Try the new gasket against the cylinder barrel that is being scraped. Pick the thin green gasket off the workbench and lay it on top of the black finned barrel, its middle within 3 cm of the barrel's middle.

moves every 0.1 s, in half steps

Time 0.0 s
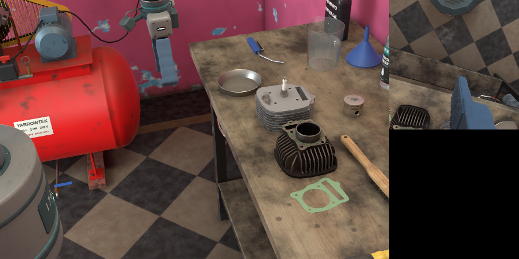C536 R470649509500600500480500598090e400530472

R499498499500500500460
R513508491501502499460
R535524476503504494460
R556538464505504490460
R570546454505506487466
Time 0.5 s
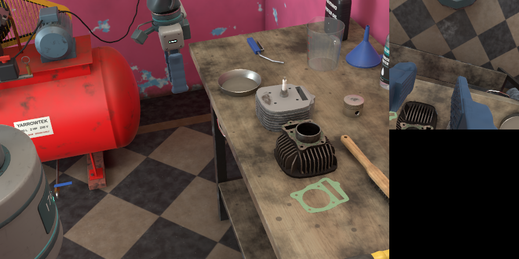C536 R479656504504600502483499599041e406532472

R577548453505506485500
R579548453505504485500
R582548453502504485500
R582550453502504485500
R579552453502504485500
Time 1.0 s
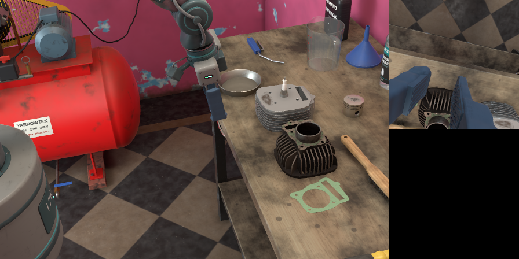C536 R502670491517598505487497599030e421541470

R578552452501502483500
R578552452501502483500
R578552455501502483500
R578552455499500482500
R578550455498500483500
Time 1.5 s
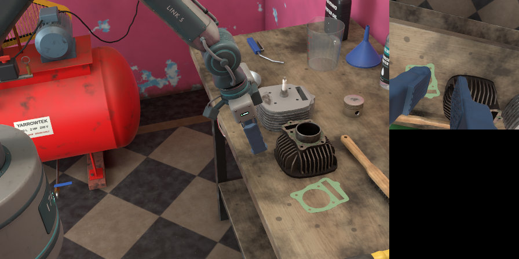C536 R523685479530595505487498599030e437553465

R577552453498502483500
R577554453499504484500
R577558456499506484500
R576562459499508484500
R569566466501506486500
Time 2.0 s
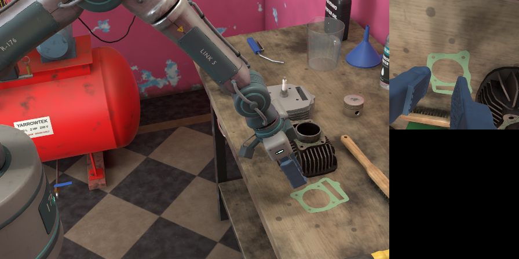C536 R545702467542591503492500600030e452571460

R560564474502504487500
R546556485502502490500
R531542495499502493500
R517524501
R504506502500500497500
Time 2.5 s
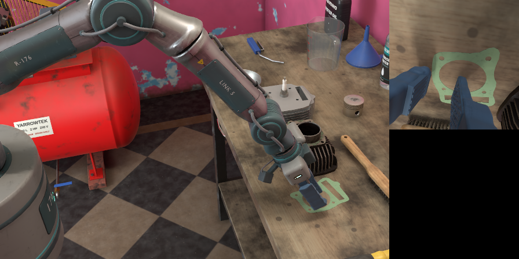C536 R554714464547588503494500600030e459586459

hold
R497496500
hold
hold
R499496501
R496494501
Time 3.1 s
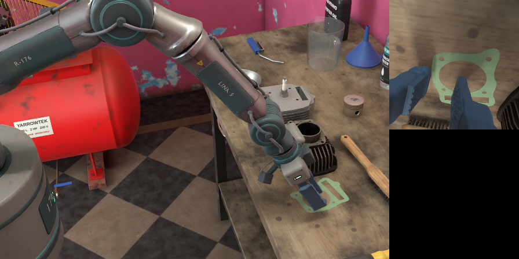C536 R554714464547588503494500600030e459586459

hold
hold
R499496501
hold
R497498500
R497502500
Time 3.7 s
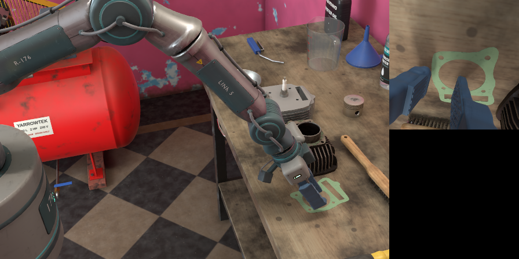C536 R554714464547588503494500600030e459586459

R497506500
R499508501
R497506503
R497506503
R497508500
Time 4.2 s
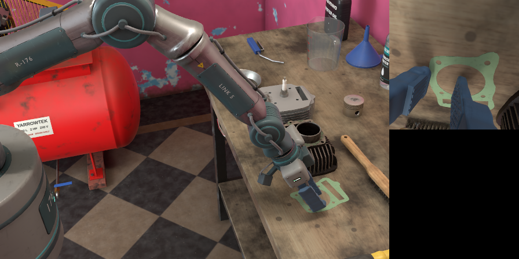C536 R554716464547588503494500600030e460588459

R497508500
R497506500
R497498500
hold
hold
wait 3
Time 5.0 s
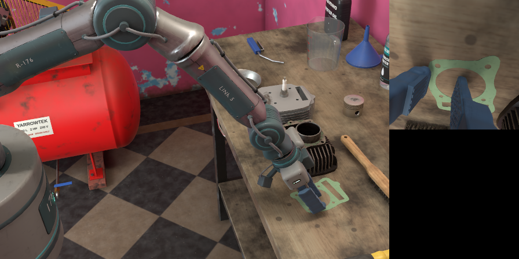C536 R554717464547588503494500600030e460589459

R493500498
R485502498
R472504496
R461504493
R449504490500502503500
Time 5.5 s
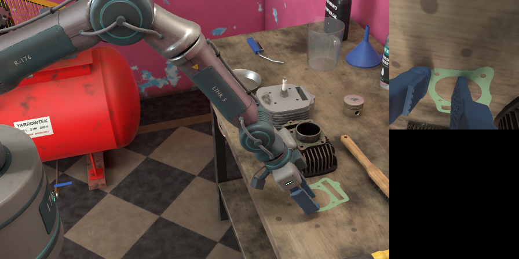C536 R549717464549587503494500600030e459586459

R443504485
R437504482
R433504481
R430502483501502504500
R427502483
